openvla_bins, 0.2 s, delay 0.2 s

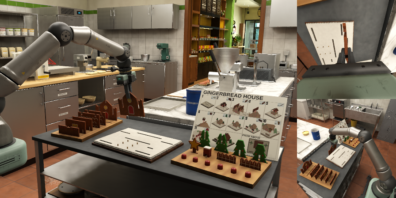R -102 -17 1527, 13 95 27, 54 -30 79, 8. Base. Camera 525, 1 -98 -20

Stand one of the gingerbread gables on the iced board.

137 146 98 129 131 126 0 128 128 128
